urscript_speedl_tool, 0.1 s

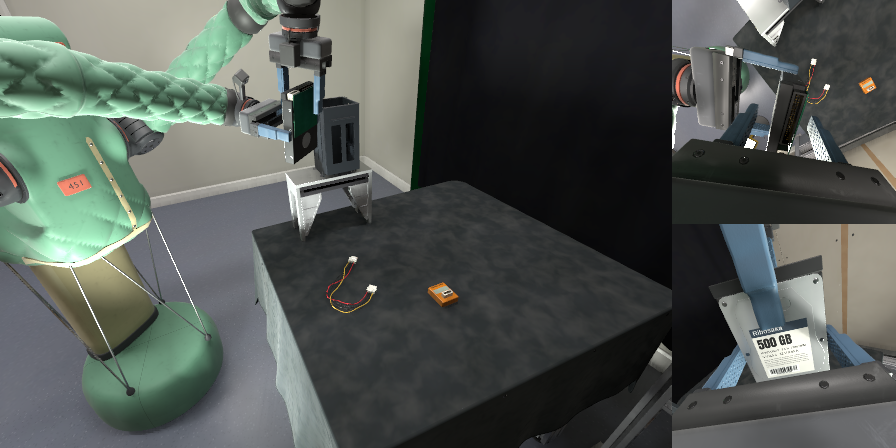R -86 182 694, 88 15 -45, -46 7 -88, 101. L -78 131 685, -9 99 14, 88 15 -45, 68. Camera 1325, -2 53 85, 100 5 0

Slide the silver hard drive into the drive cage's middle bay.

speedl(in_tool([0.000, 0.000, 0.000, 0.00, 0.00, 0.00]), a=5) # right
rq_move(43) # right
speedl(in_tool([0.004, -0.003, 0.008, 0.00, 0.00, 0.00]), a=5) # left
rq_move(190) # left
